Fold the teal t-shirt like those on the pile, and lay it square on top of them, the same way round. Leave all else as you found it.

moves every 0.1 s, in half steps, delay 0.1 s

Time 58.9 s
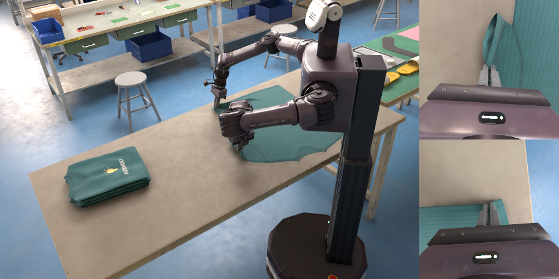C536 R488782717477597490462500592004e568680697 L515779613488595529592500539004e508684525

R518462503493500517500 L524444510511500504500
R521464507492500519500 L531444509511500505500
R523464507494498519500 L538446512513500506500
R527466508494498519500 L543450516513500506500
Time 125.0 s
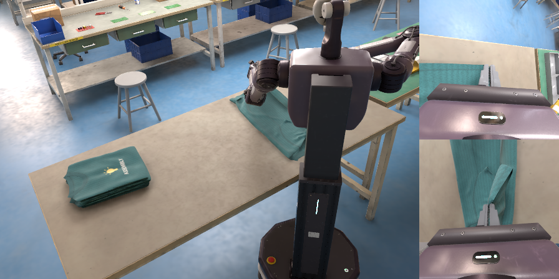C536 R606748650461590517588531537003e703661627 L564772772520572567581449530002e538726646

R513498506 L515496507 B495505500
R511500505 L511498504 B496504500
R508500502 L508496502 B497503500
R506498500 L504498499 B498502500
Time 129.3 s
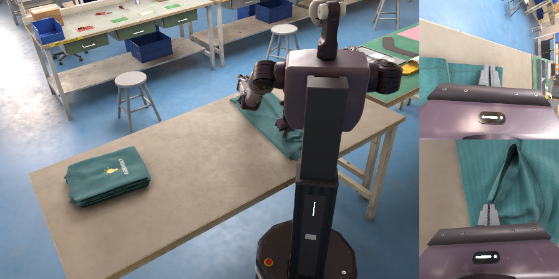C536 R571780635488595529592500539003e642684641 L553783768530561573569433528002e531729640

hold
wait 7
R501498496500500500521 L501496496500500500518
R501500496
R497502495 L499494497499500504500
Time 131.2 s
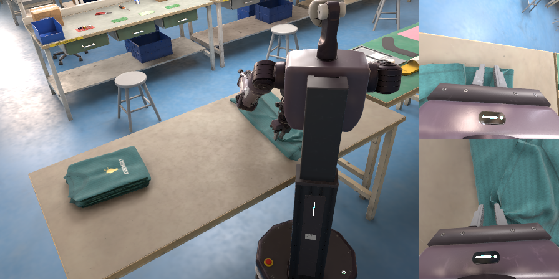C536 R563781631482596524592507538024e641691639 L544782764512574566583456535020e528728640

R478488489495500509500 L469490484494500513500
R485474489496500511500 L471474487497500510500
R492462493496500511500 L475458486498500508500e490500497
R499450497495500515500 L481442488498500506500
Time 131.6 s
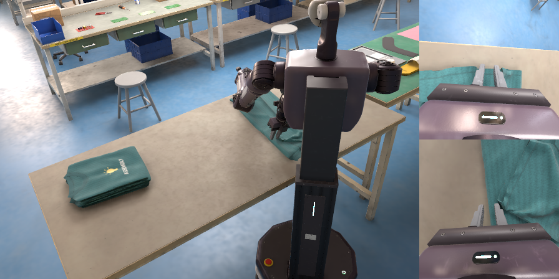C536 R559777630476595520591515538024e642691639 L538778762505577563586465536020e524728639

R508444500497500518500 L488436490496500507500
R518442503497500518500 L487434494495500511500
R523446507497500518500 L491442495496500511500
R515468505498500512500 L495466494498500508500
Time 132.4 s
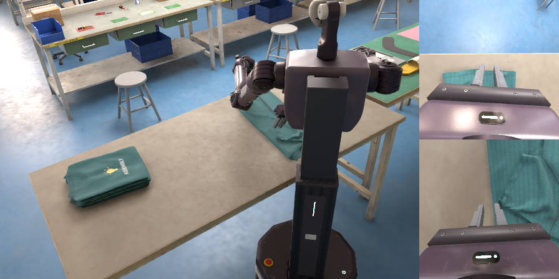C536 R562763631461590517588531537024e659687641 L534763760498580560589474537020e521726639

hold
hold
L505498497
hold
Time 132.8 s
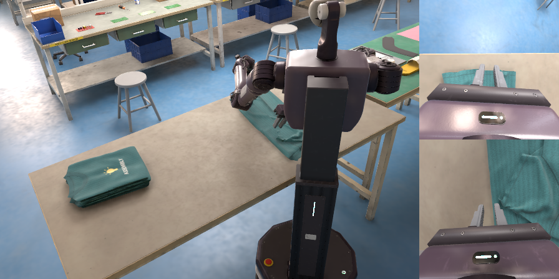C536 R562763631461590517588531537024e659687641 L534763760498580560589474537020e521726639

hold
hold
L501496496 B499499503
B495494510
B490487521
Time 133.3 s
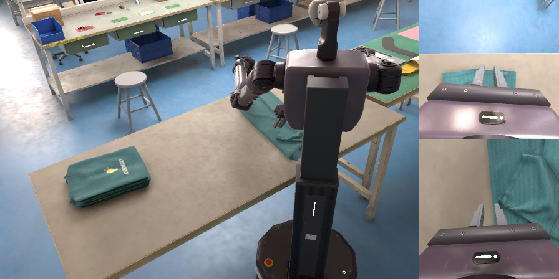C536 R562763631461591517587531538024e659687641 L533763759498580560589474538020e521726639

B485480533
B481474544
B477468553
B474464561
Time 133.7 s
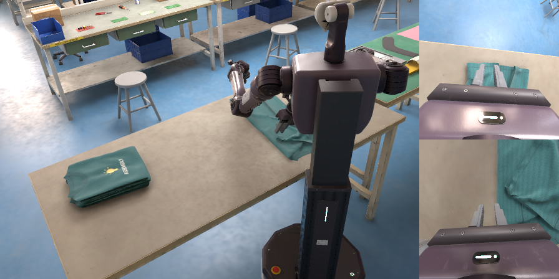C536 R563763618459590512583531547024e658687639 L520763742491580559584474547020e521727624

B472460567
R503498499 B471457572
B469454576
B468453577
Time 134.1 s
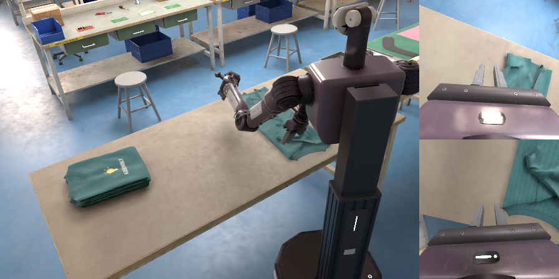C536 R567763594458591503571531563024e656687636 L499763707479580556572474564020e525727594

B468453577
B470455575
B471457571
B473460565
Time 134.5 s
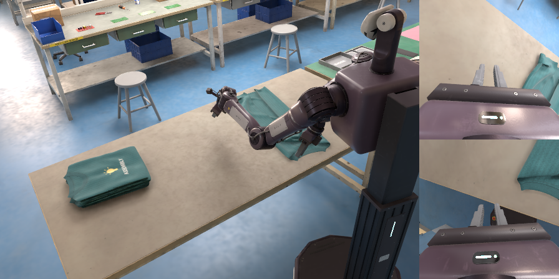C536 R579763570458590494554531578024e655687631 L486762664466580550556474579020e537726560

B475465559
B478470551
B482476541
B487482531
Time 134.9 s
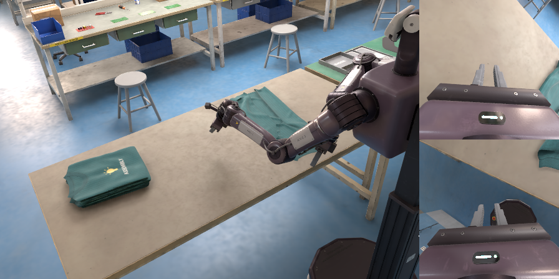C536 R590763555459590487540531586024e655687627 L483762632458580544542474587020e552726536

B492489520
B496495509
hold
hold
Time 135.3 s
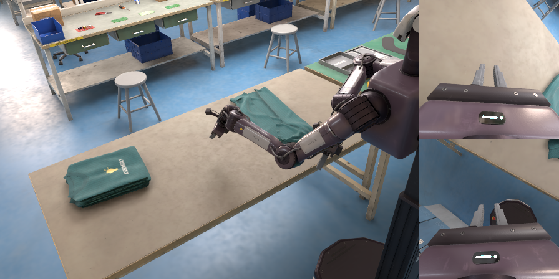C536 R594763551460590484536531588024e655687626 L483763622456580541537474589020e559726528

hold
hold
hold
hold
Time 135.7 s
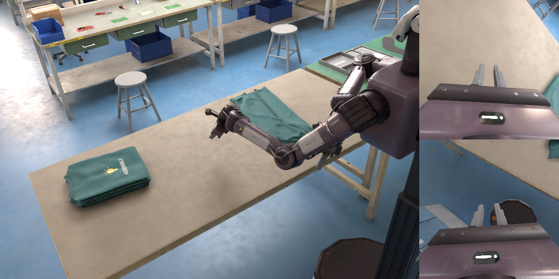C536 R594763550460590484536531588024e655687626 L483763622456580541537474589020e559727528

hold
hold
hold
R506500508498508499510 L513498498499498497514
R507500517499514497500 L522498496499496497500
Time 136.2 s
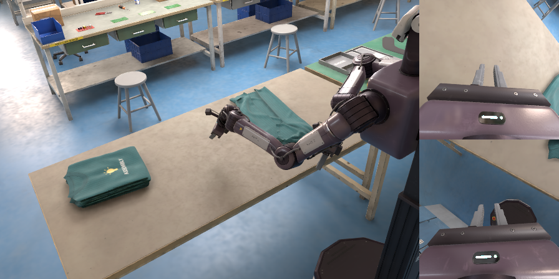C536 R594763551460590485537531588024e655687626 L483763622456580541537474589020e559726528

R509500524497518497500 L528500496499494496500
R509502526497520497500 L531500495497494495500
R510504528497522497500 L533502495497494495500
R510502528495524496500 L532502497498492493500
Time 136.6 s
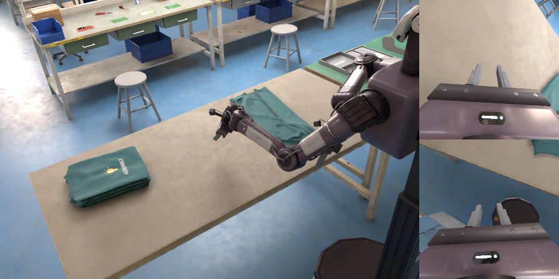C536 R595763556460591488549532581034e658688628 L489763621458582538532474591034e561729527

R510502530495524496500 L535502496496492492500
R510502535497526495500 L537502495496492492500
R512502537495528494500 L542502494496492492500
R512502537495530494500 L542502494496492492500
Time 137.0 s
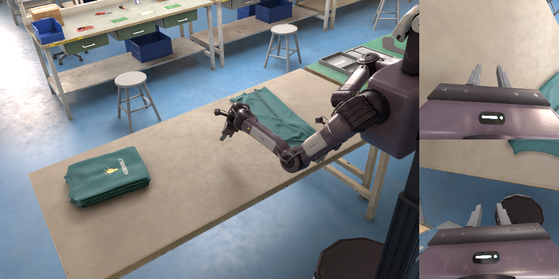C536 R597764565462592493567533567034e663689631 L497764620460586533524475594034e566732529

R511504539495530494500 L544502495496490492500
R513504540495532494500 L544502493496490492500
R514504542495534494500 L548502494497490491500
R514504542495534494500 L550502494497490491500
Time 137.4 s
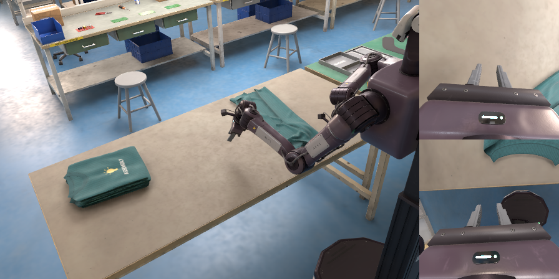C536 R599765572465594498581532550034e666689633 L505765619463588528517476596034e569734529

R514504544494534494500 L550504494495490490500
R514504544494536494500e517484514 L550504494495490490500
R515504546494536494500e513470512 L552504495497488491500
R515504546494536494500e517480512 L552504493497488491500
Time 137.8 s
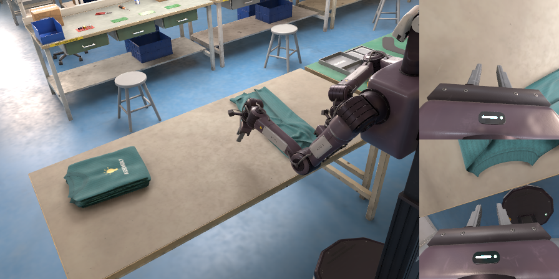C536 R601766582469595502592529525034e670689635 L516766619468592523507478597034e576737531

R515504546494538494500e518488510 L552502493495490490500
R515504546495538494500e514480510 L552504493495490490500
R517504547494538494500e514480509 L554504494495488490500
R516504545494536494500 L554504494495488490500
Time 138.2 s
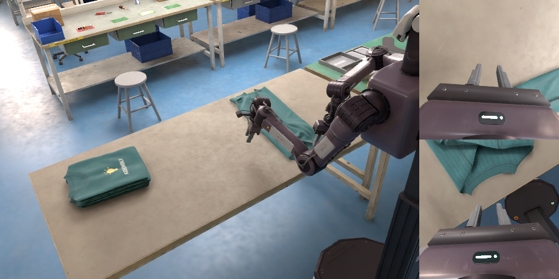C536 R604767593475597506597526496034e673684637 L527768617473595517497481598034e582739533

R515504546494536494500e517492507 L552502495495488490500
R516504545494538494500e509478505 L552504493495488490500
R516504545494538494500e511480505 L552502493497490491500
R516502545494536494500 L550502494497490491500
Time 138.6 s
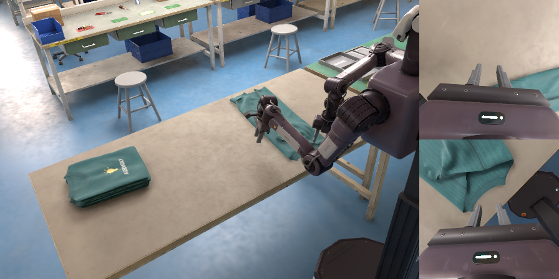C536 R607768603481598507592520467034e676681639 L538769616479597512487485598034e588741534

R516504543494534494500 L550504494497490491500
R514504542495534494500e508494502 L550504494495490490500
R513504540495534494500e505482504 L548504494495490490500
R512502537495532494500e505484504 L545502495496490492500
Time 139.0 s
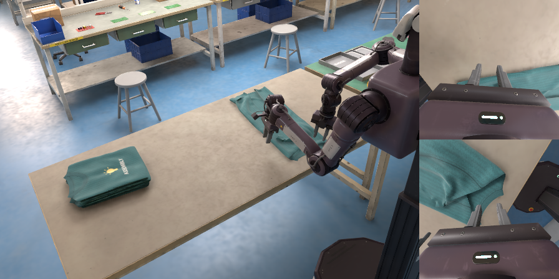C536 R610770613488599507581514443034e680679641 L549770615486599508479490597034e594742534

R512502535494530494500 L544502495496490492500
R512502535495530494500 L542502494496490492500
R510502535495528494500 L542502494496492492500
R511502531495526494500 L539502495498492493500
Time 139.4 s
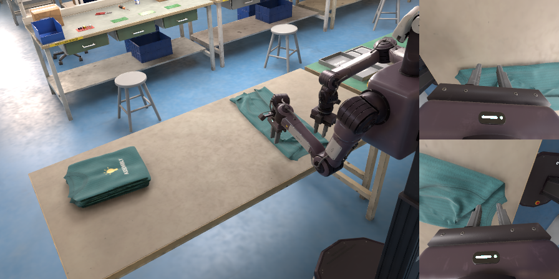C536 R612771621494600505566508425034e681678641 L558770614491600504471494595034e599743535

R510502528497526497500e502492501 L535502494498492493500e511496499
R509502526497524497500e500484500 L533502494496492492500
R509502526497522497500e498488499 L531502495498494493500e511496504
R508502521497520497500 L528502496497494495500
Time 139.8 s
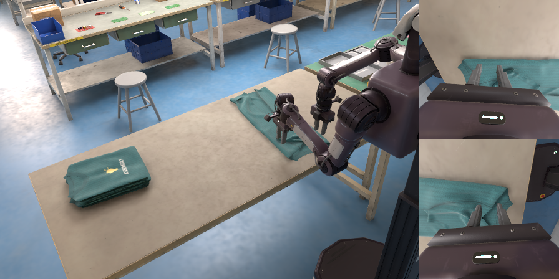C536 R614771627497600502551503414034e682676642 L565771614496600501465497594034e602743534

R508502521497518497500 L526502496497494495500
R505500518497516497500 L524498497499496496500
R505500510499510497500
hold
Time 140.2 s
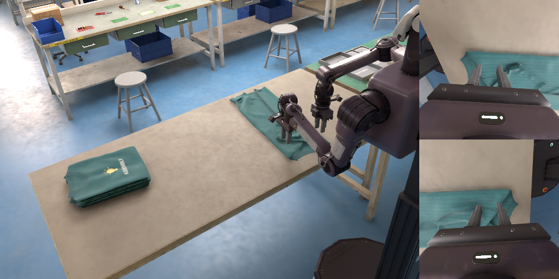C536 R615772632500600500539500408034e683676642 L571772613500600500462500592034e605743534

L501498498
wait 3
R501498496 L499500497
R499498496 L497500497
hold
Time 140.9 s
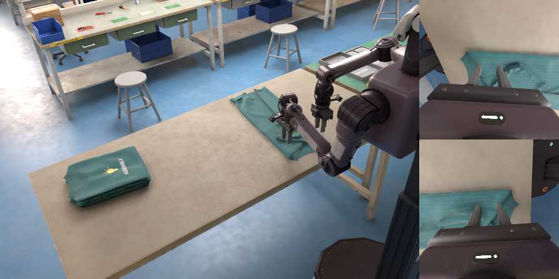C536 R615772632500600500539500408034e683676642 L571772613500600500462500592034e605743534

hold
hold
R501512498 L501512498
R501526498 L503526499
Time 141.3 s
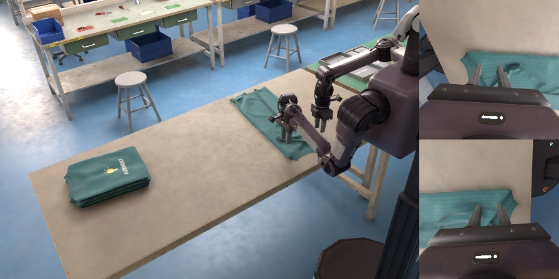C536 R615772632500600500539500408034e683676642 L570772613500600500462500592034e605743534

R501536498 L503536497
R499538497 L503538499
R499536497 L503536499
R501530498 L503530499
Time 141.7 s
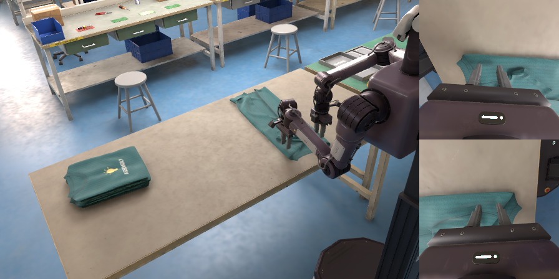C536 R615781632500600500539500408034e681681641 L571781613500600500462500592034e604744531

R503522499 L501522498
R503516499 L501518498
R501516498 L501516498
R501514498 L501514498
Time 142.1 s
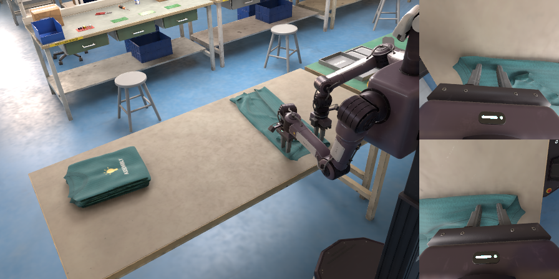C536 R615786632500600500539500408034e680684640 L571786613500600500462500592034e604745530

R501508498 L503508499
hold
hold
hold
R506502495500498500500 L509502492498498499500
